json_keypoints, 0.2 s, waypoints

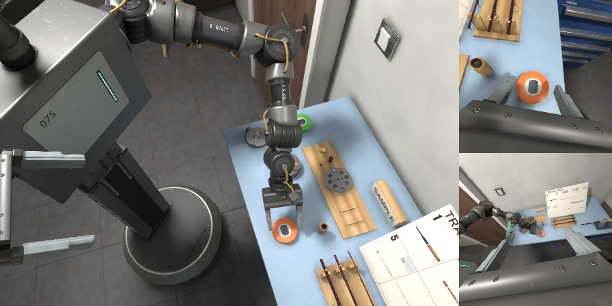R 366 -160 629, 54 61 -58, 75 -66 -1, 110. L 579 106 58, 38 -52 -77, -81 -58 0, 78. Base. Camera 643 -173 999, -31 39 -87, 87 49 -9
{"right": {"points": [302.0, -232.8, 699.4, 317.7, -116.4, 629.9, 414.9, -202.7, 629.0]}, "left": {"points": [533.9, 168.4, 150.6, 539.4, 77.5, 58.4, 618.8, 134.7, 58.6]}, "base": [0.0, 0.0, 0.000]}

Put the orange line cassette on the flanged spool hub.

{"right": {"points": [301.8, -232.7, 699.5, 317.5, -116.3, 630.0, 414.8, -202.5, 629.1]}, "left": {"points": [534.2, 168.2, 150.7, 530.6, 70.8, 58.4, 628.3, 141.3, 58.8]}}
